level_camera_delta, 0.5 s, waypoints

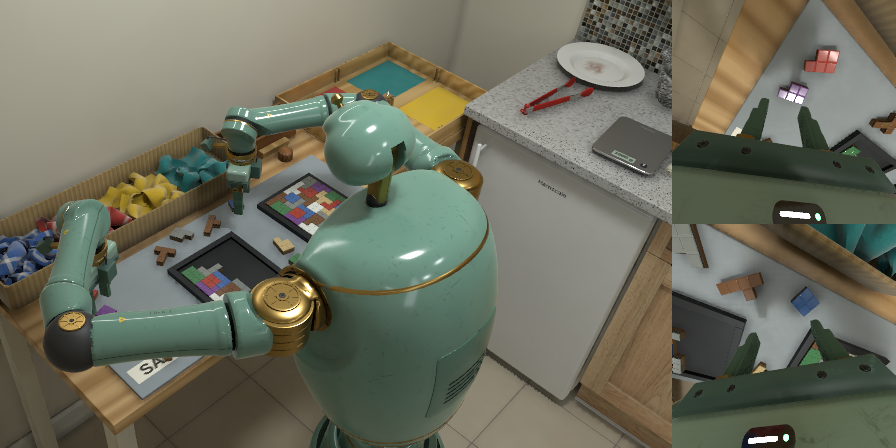R -126 1143 1346, 1 100 0, 10 0 100, 72. L -377 1129 990, 0 100 0, 32 0 95, 42. Base. Camera 1215, 6 67 74, 100 -9 0

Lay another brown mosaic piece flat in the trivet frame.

R434514462500499501500 L500500501 B500500500
